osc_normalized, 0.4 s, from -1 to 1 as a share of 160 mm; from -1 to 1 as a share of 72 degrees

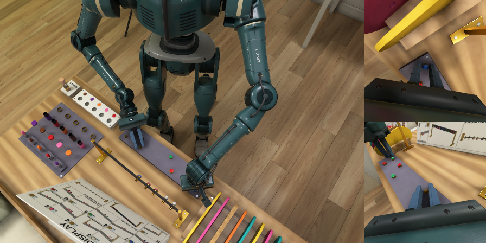R 392 -102 19, 78 40 -49, 46 -89 0, 17. L 536 155 13, 0 -1 -100, 28 -96 1, 21. Base. Camera 808 174 1037, -47 -10 -88, -16 99 -3

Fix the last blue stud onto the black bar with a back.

[0.000, 0.000, 0.000, 0.000, 0.000, 0.000, 0.87, 0.000, 0.000, 0.000, 0.000, 0.000, 0.000, 1.00, 0.000, 0.000, 0.000]
